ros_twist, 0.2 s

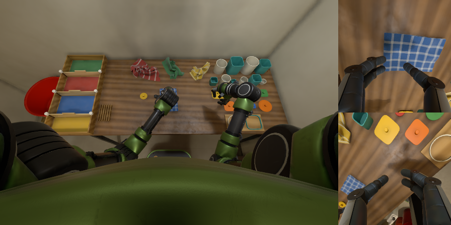R 458 -289 183, 14 0 -99, -71 -70 -10, 26, tips 0 -22 146, 12 21 147, -12 21 147. L 475 2 90, 5 0 -100, 100 5 5, 36, tips 0 27 146, 12 -26 146, -12 -26 147. Base. Head 0 69. Camera 88 -1 905, 36 0 -93, 0 -100 0

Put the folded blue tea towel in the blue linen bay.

right_twist: {linear: {x: 0.000, y: 0.000, z: 0.000}, angular: {x: 0.00, y: 0.00, z: 0.00}}
right_gripper: {position: 0.026}
right_thumb: {thumb_x: 0.000, thumb_y: 0.000, thumb_z: 0.000}
right_index: {index_x: 0.000, index_y: 0.000, index_z: 0.000}
right_middle: {middle_x: 0.000, middle_y: 0.000, middle_z: 0.000}
left_twist: {linear: {x: -0.034, y: 0.006, z: -0.091}, angular: {x: 0.00, y: 0.00, z: 0.00}}
left_gripper: {position: 0.037}
left_thumb: {thumb_x: 0.000, thumb_y: 0.000, thumb_z: 0.000}
left_index: {index_x: 0.000, index_y: 0.000, index_z: 0.000}
left_middle: {middle_x: 0.000, middle_y: 0.000, middle_z: 0.000}
cmd_vel: {linear: {x: 0.000, y: 0.000}, angular: {z: 0.00}}
head: {pan: 0.00, tilt: 0.00}
